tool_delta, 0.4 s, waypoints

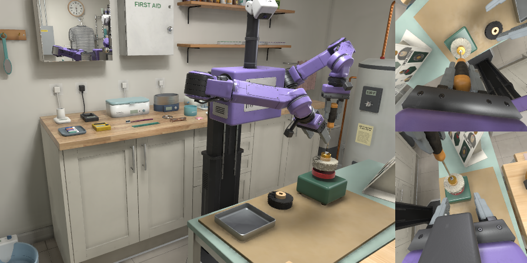R 462 349 1133, 58 71 40, 56 0 -83, 60. L 544 291 1231, 0 100 0, -99 0 15, 30. Base. Camera 657, 1 29 96, 100 -2 0

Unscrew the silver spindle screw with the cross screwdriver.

R500500499500500500500 L500500505500500500491 B500500500
